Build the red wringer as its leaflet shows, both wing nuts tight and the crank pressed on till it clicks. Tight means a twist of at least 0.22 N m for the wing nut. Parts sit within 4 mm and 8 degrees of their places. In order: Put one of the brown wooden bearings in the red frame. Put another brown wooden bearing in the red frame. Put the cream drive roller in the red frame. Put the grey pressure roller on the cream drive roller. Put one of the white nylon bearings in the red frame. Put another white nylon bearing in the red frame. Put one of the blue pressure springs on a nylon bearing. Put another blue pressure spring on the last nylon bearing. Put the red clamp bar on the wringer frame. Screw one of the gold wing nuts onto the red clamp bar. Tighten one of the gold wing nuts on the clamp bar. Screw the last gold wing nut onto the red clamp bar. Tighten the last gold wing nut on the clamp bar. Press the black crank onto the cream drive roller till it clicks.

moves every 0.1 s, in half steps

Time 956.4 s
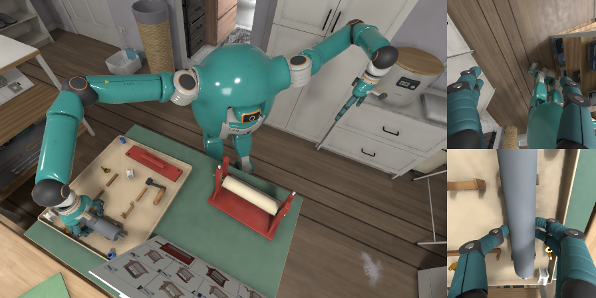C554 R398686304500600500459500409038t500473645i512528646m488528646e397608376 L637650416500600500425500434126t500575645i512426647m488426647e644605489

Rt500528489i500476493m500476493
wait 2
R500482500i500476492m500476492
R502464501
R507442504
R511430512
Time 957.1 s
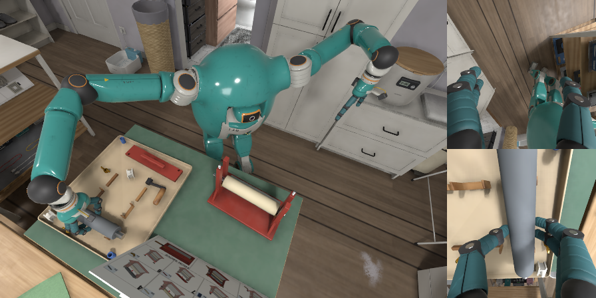C554 R399680304500600500459500409037t500473645i512527646m488528646e397607378 L637650416500600500425500434126t500575645i512426647m488426647e644605489

R519428522
R528436531
R535444538
R540448541
R543450541
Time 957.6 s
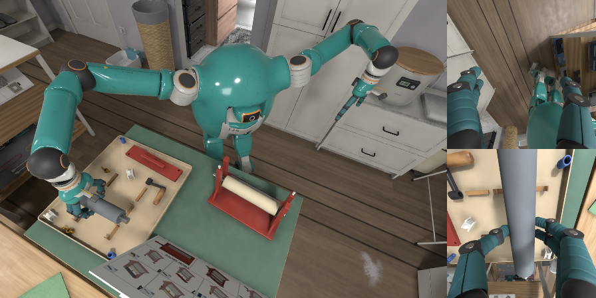C554 R407664313500600500459500409037t500473644i512527646m488528646e395602387 L637650416500600500425500434126t500575645i512426647m488426647e644605489

R545450537
R550452533501502498500
R554454531
R558456529500502500500
R561458527e498506499
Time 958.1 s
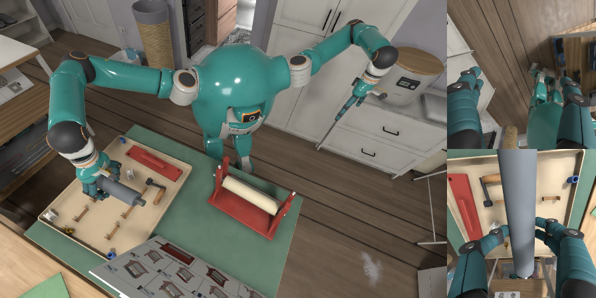C554 R421652322500600500458500409037t500473644i512527646m488528646e395599392 L637650416500600500425500434126t500575645i512426647m488426647e644605489

R563460525
R561460524501502498500
R559458523
R560456526500502500500
R560456526500502500500
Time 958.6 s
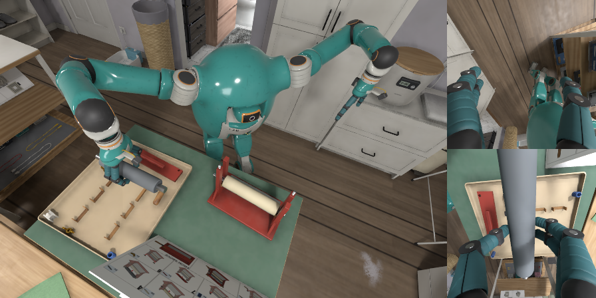C554 R437641329500600499457499410037t500473644i512527646m488528646e395600388 L637650416500600500425500434126t500575645i512426647m488426647e644605489

R560458526
R560460521501502498500
R562462520
R565466515500502500500
R569476508500502500500
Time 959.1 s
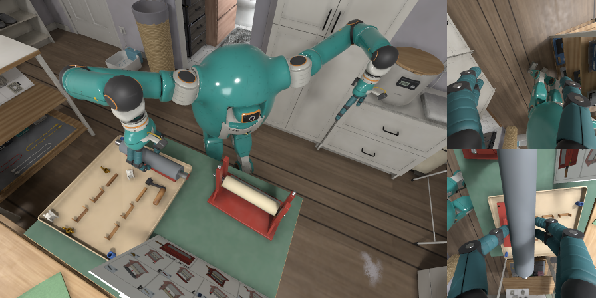C554 R454631335500600499455499411037t500473644i512527646m488528646e399601377 L637650416500600500425500434126t500575645i512426647m488426647e644605489

R572484500501502498500e535498437
R574488494501502498500
R575490493500502500500
R576494491500502500500
R576492491500504500500
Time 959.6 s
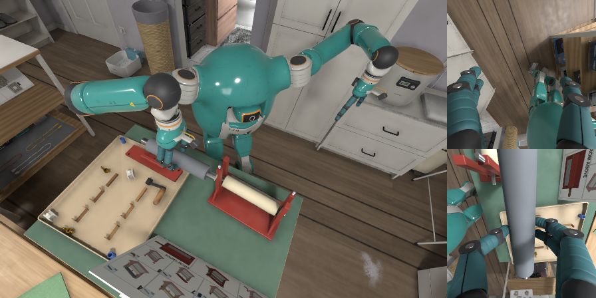C554 R474629334500600500453500412037t500473644i512527646m488528646e412601359 L637650416500600500425500434126t500575645i512426647m488426647e644605489

R575492493e555488450
R575492493e556478460
R573490491498502499500e553476468
R574492490e558472471
R576492491501502498500e560470475
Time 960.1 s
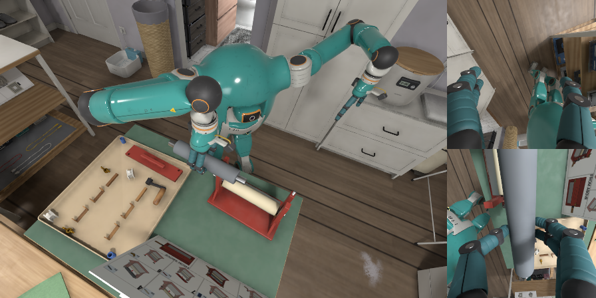C554 R495627331500600500451500413037t500473644i512527646m488528646e428596347 L637650416500600500425500434126t500575645i512426647m488426647e644605489

R576490491501504498500e561472478
R574494490e564482476
R574496487e569486476
R574500487
R572504486
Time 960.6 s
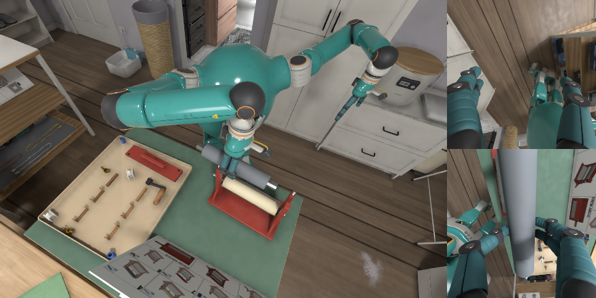C554 R516627328500600501450501414037t500473644i512527646m488528646e446591341 L637650416500600500425500434126t500575645i512426647m488426647e644605489

R568508485
R559514487
R547516488
R526520493
R509520497
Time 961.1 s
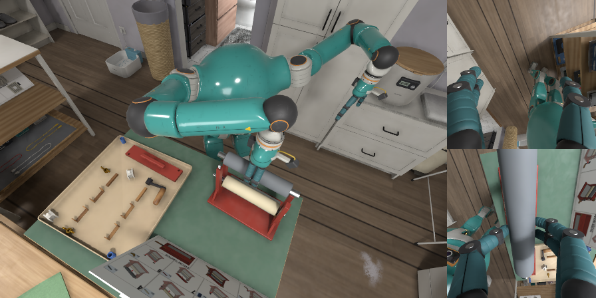C554 R530632325500600501450500414037t500473644i512527646m488528646e459593337 L638650416500600500425500434126t500575645i512426647m488426647e644605489

R502512501
hold
hold
hold
hold
R500498500499502502500
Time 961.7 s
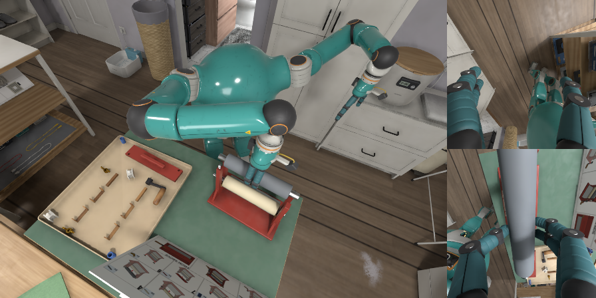C554 R531634325500600500449500414037t500473644i512527646m488528646e459594337 L637650416500600500425500434126t500575645i512426647m488426647e644605489

R503502499
R503506499
R500510500
R500512500
R500510500
